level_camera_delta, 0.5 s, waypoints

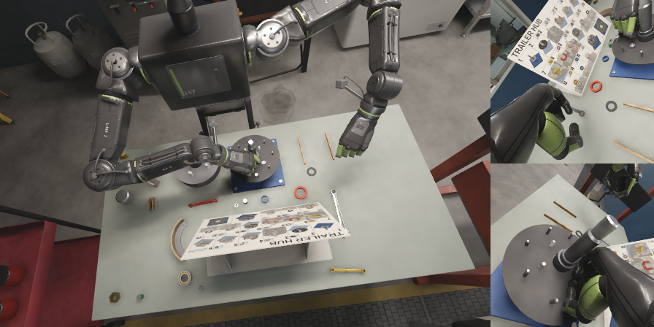R -92 839 354, 2 100 3, 100 -2 -1, 8, tips 17 30 106, 18 64 107, 7 44 74, -9 40 66, -22 39 59. L 230 746 362, 1 100 0, 54 0 84, 8, tips 18 -30 106, 18 -63 108, 7 -43 74, -10 -40 66, -22 -39 60. Base. Camera 1761, -10 91 40, 99 11 0

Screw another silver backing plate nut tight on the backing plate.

R500500500500513500492t501508498i500495499m500500499r500500499l501500500 L500500500500500500499t500500500i500501500m500500500r500500500l501500499 B500500500
